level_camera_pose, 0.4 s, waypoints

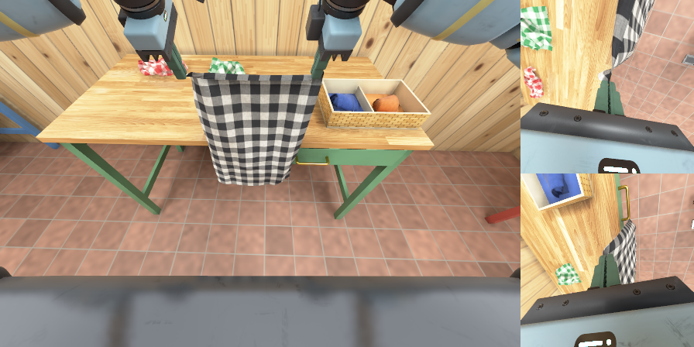R 124 182 403, 0 94 35, 1 35 -94, 2. L -176 182 400, -1 94 34, 1 34 -94, 1. Base. Head 0 55. Camera 1244, 0 82 57, 100 0 0
R531546351500594535501535406002 L456546350499594534501534406001 B500500500 E500500

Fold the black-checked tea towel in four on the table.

R531546351500594534501534406000 L456546350499594534501534406000 B534500500
